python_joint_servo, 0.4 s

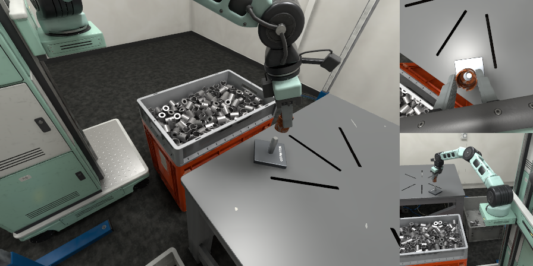R joints 79 68 37 53 -34 48 -6, 569 -787 777, 25 -24 -94, -68 -73 0, 34. Torso joints 551. Camera 175 -966 1078, 42 58 -69, 82 -57 2
arm.servo_j([1.379, 1.188, 0.637, 0.925, -0.597, 0.839, -0.112])
arm.gripper.move(0.034)
torso.move(0.551)

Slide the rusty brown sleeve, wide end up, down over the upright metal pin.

arm.servo_j([1.381, 1.215, 0.616, 0.956, -0.604, 0.780, -0.104])
arm.gripper.move(0.001)
